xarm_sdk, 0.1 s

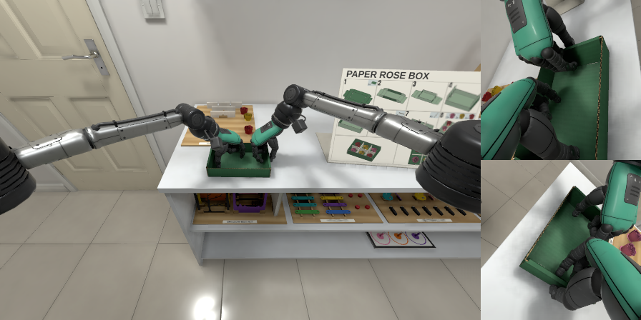R 637 -82 801, 0 -18 -98, 2 98 -18, 5, tips 15 31 124, 16 60 124, 6 43 70, -10 40 62, -21 39 56. L 642 34 796, 5 2 -100, -56 83 -2, 52, tips 13 1 124, 15 -90 126, 7 -43 71, -9 -41 63, -21 -39 57. Base. Head 0 27. Camera 200 0 1192, 74 0 -67, 0 -100 0
right.set_servo_cartesian([637.0, -82.2, 801.4, -169.8, 0.2, 179.1])
right.set_gripper_position(48)
right.move_thumb(15.3, 31.2, 124.0)
right.move_index(16.3, 60.1, 124.1)
right.move_middle(6.3, 43.2, 69.7)
right.move_ring(-9.8, 40.2, 62.1)
right.move_little(-21.4, 39.3, 56.3)
left.set_servo_cartesian([641.7, 34.5, 795.6, -179.1, 2.9, -146.2])
left.set_gripper_position(464)
left.move_thumb(13.4, 0.6, 123.9)
left.move_index(14.9, -90.3, 125.8)
left.move_middle(6.5, -43.4, 71.2)
left.move_ring(-9.5, -40.7, 62.9)
left.move_little(-21.4, -39.4, 56.9)
base.move(0.0, 0.0, 0.0)
head.move(0.3, 27.5)

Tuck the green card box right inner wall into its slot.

right.set_servo_cartesian([638.2, -81.2, 798.0, -169.8, 0.1, 179.2])
right.set_gripper_position(0)
right.move_thumb(16.3, 44.2, 120.0)
right.move_index(16.3, 55.1, 122.1)
right.move_middle(6.3, 44.1, 67.7)
right.move_ring(-9.9, 40.4, 60.9)
right.move_little(-21.4, 40.3, 54.3)
left.set_servo_cartesian([641.8, 35.4, 786.0, -178.8, 2.6, -146.3])
left.set_gripper_position(331)
left.move_thumb(15.4, -5.4, 124.9)
left.move_index(15.9, -88.3, 125.8)
left.move_middle(6.5, -43.5, 68.2)
left.move_ring(-10.5, -40.7, 61.5)
left.move_little(-21.4, -40.4, 54.9)
base.move(-0.1, 0.1, 0.0)
head.move(0.2, 27.3)
